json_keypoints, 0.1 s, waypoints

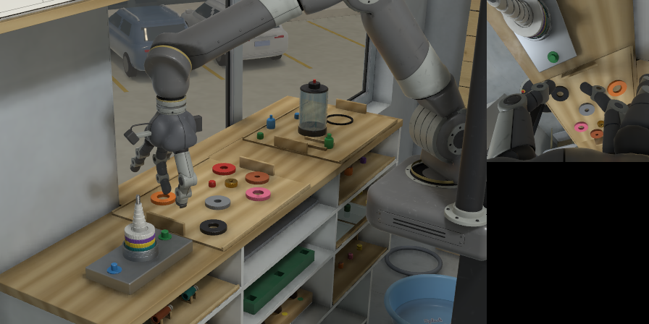R 473 407 109, 1 0 -100, 91 -41 1, 46, tips 0 -36 176, 30 124 157, 0 34 178, -30 125 157. Base. Camera -487 1555 812, 52 -76 -39, -82 -57 1
{"arm": {"points": [472.7, 406.9, 229.2, 443.3, 420.5, 109.0, 503.5, 393.3, 109.4], "thumb": [0.0, -35.6, 175.6], "index": [30.3, 124.3, 157.2], "middle": [0.0, 33.8, 178.0], "ring": [-30.3, 125.1, 156.6]}, "base": [0.0, 0.0, 0.000]}

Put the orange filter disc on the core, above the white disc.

{"arm": {"points": [497.3, 327.2, 223.6, 474.8, 350.2, 103.3, 521.5, 302.4, 104.0], "thumb": [0.0, -35.5, 175.6], "index": [30.3, 123.7, 157.6], "middle": [0.0, 34.6, 178.0], "ring": [-30.3, 124.2, 156.7]}, "base": [0.0, 0.0, -0.001]}
